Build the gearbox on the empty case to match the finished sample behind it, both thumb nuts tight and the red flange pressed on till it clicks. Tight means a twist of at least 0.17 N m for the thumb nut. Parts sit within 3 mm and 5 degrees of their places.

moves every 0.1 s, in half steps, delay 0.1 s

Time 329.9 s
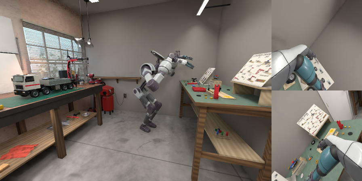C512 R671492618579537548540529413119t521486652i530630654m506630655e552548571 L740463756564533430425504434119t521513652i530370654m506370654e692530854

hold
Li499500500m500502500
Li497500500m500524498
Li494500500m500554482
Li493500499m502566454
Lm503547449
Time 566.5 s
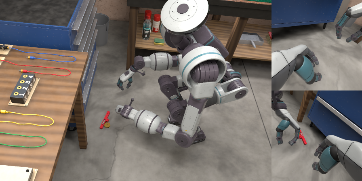C546 R500891633500600500406500465024t521536653i530580654m506580654e635824656 L500913587540583539589475462034t521469653i530415655m506415655e594847489

L414490502465502530500e426494503
L417482502470502529500e430490502
L422478501471502528500e434490501
L428476499476500527500e440490502
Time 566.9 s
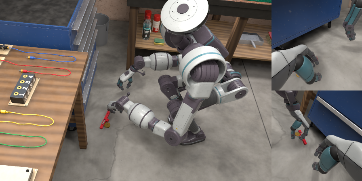C546 R500890633500600500406500465024t521536653i530580654m506580654e635824656 L484911586525595520592483465034t521469653i530415655m506415655e582846489

L436474500477500526500e448490503
L443474499480500523500e456488502
L450476502485500520500e463490502
L459480500490500516500e470492501
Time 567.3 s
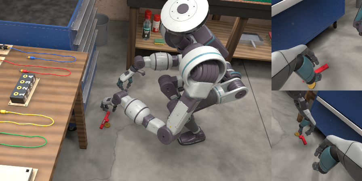C546 R500890633500600500406500465024t521536653i530580654m506580654e635824656 L471906585508600505594494467034t521469653i530415655m506415655e571843490

L470482501493500513500e479494499
L480488501495500509500e486496498
L491494502497500505500e493498501
hold
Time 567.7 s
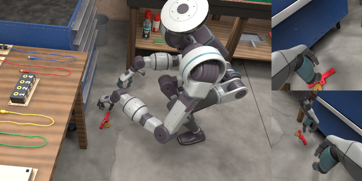C546 R500891633500600500406500465024t521536653i530580654m506580654e635824656 L465903585500600500594500467034t521469653i530415655m506415655e566842490

hold
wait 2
Rt500496501i499506502m500497498
Rt500482503i498521504m501484485
Rt501468502i495537501m502475463
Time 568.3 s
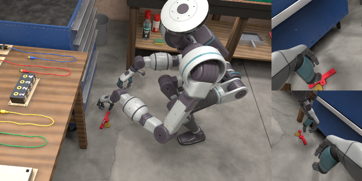C546 R500891633500600500406500465027t521533654i529584656m506577653e635824656 L464903585500600500594500467034t521469653i530415655m506415655e565842490

Rt500459498i493538497m502482454
Rt501469496i495527495m501493464
Rt500482496i497513496m501498481
Rm500497491
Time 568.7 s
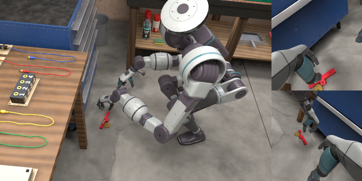C546 R500890633500600500406500465080t521491653i522627654m508555602e635824656 L464903585500600500594500467034t521469653i530415655m506415655e565842490

Rm500499493
Ri500503499m500501495
hold
hold
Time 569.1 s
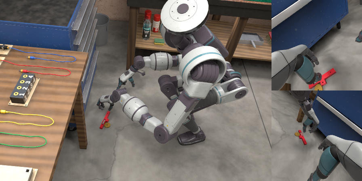C546 R500891633500600500406500465083t521487651i522627654m508554593e635824656 L464903585500600500594500467034t521469653i530415655m506415655e565842490

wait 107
L503528503500498500500t500502500i500499500m500498500
L505556506500496500500m500499500
R498502501 L508574507t500504500i500497500m500497500
L508570507500496500500t500501500i500499500m500499500e509506521
